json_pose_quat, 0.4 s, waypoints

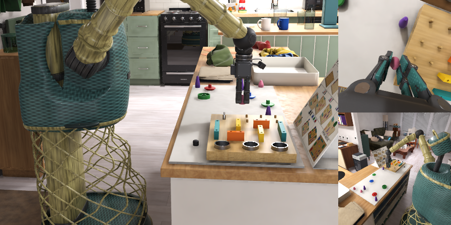R 690 -244 102, 0 1 -100, -3 -100 -1, 22. Base. Camera 577 -1916 562, -10 95 -30, 100 10 -2
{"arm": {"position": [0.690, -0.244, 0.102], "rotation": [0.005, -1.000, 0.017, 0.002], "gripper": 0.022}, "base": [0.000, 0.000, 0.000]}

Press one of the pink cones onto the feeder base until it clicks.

{"arm": {"position": [0.705, -0.301, 0.102], "rotation": [0.000, -1.000, 0.017, 0.000], "gripper": 0.000}}
